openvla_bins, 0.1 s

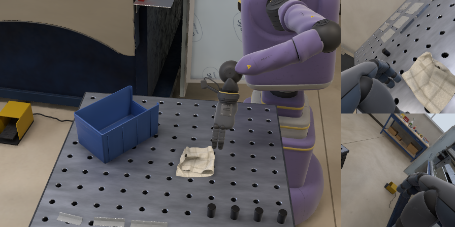R 110 -537 1824, -2 80 61, -98 -13 13, 83, tips 17 -11 104, 26 92 107, 7 92 107. L 148 68 1441, 0 70 71, 15 -71 69, 62, tips 17 -4 106, 26 -81 106, 7 -81 106. Camera 1815, 2 -80 -60

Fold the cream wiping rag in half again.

128 128 128 128 128 128 255 128 128 128 128 128 128 128 128 128 117 132 129 123 119 122 120 128 124 128 128 131 128 128 131 128
